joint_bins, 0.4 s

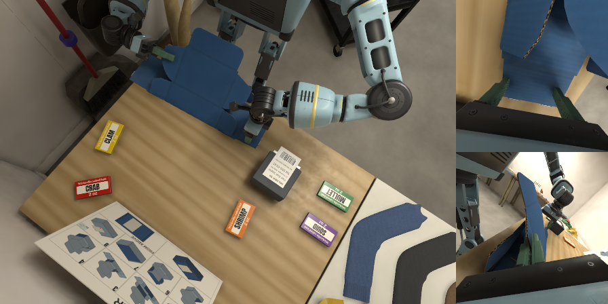R joints 9 24 -2 108 105 -89 -130, 303 -148 905, -12 98 -15, 64 19 74, 2. L joints 81 49 -98 117 63 -75 -17, 359 209 815, 0 0 -100, -100 1 0, 88. Torso joints 480. Base. Camera 742 265 1766, -27 -10 -96, -48 88 4

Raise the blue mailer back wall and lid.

126 127 128 127 128 127 123 0 128 128 128 128 128 128 128 205 128 128 128 128
